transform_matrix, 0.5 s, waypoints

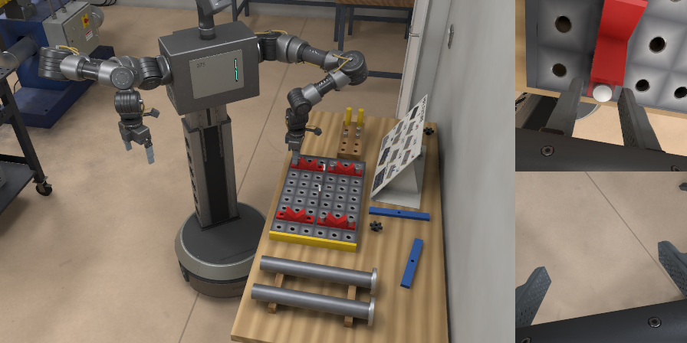R 377 -383 1172, 0 0 -100, 90 45 0, 110. L 364 233 933, 0 0 -100, 79 -62 0, 37. Base. Camera 1838 -527 2238, -72 28 -64, 39 92 -3
right matrix: -0.446 0.895 -0.003 0.377 0.895 0.446 -0.001 -0.383 0.000 -0.004 -1.000 1.172; gripper: 0.110
left matrix: 0.619 0.785 0.003 0.364 0.785 -0.619 -0.001 0.233 0.001 0.004 -1.000 0.933; gripper: 0.037
base: 0.000 0.000 0.000

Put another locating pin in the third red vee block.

right matrix: -0.459 0.889 -0.004 0.377 0.889 0.459 -0.003 -0.383 -0.001 -0.005 -1.000 1.172
left matrix: 0.845 0.535 0.005 0.337 0.535 -0.845 -0.003 0.327 0.003 0.005 -1.000 0.956
base: 0.000 0.000 0.001
